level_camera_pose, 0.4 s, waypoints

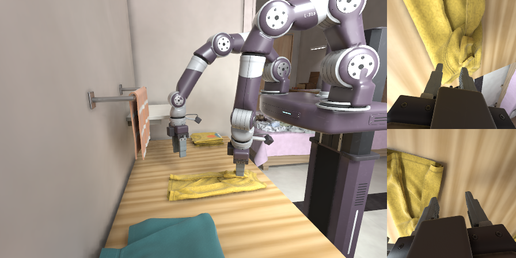R -69 325 828, 0 100 0, -48 0 88, 54. L 162 345 698, 7 93 37, 20 -38 90, 35. Base. Camera 1212, -1 26 96, 100 3 0
R483581457500600500452500588054 L541586424507593537520462590035 B500500500

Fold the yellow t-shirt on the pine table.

R483581456501600500422500563054 L526575415509598517557481580035
